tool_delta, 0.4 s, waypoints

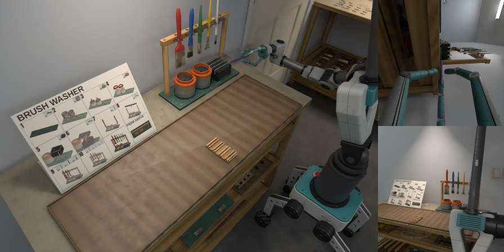R 327 853 1370, -81 -10 -58, -23 -85 47, 21, tips 0 -17 199, 14 9 199, -15 9 200. Base. Camera 851, 1 72 70, 100 -2 0

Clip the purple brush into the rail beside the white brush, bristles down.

R502500537504501500499t500501500i500500500m500500500 B500500500
